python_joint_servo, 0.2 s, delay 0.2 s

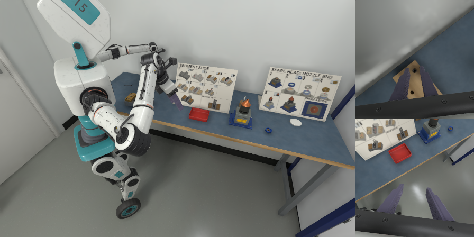R joints 137 80 -100 129 101 -97 50, 383 -330 285, 42 0 -91, 0 -100 0, 64. L joints 82 41 -79 57 77 -81 27, 642 379 62, 20 4 -98, 19 -98 0, 28. Torso joints 378. Base. Camera 44 -897 779, 39 64 -67, 85 -52 0
right.servo_j([2.398, 1.390, -1.741, 2.248, 1.760, -1.695, 0.866])
right.gripper.move(0.064)
left.servo_j([1.433, 0.712, -1.384, 0.990, 1.339, -1.408, 0.465])
left.gripper.move(0.028)
torso.move(0.378)
base.move(0.000, 0.000, 0.000)

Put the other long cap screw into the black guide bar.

right.servo_j([2.399, 1.389, -1.740, 2.248, 1.761, -1.696, 0.866])
left.servo_j([1.411, 0.709, -1.384, 0.984, 1.334, -1.384, 0.464])
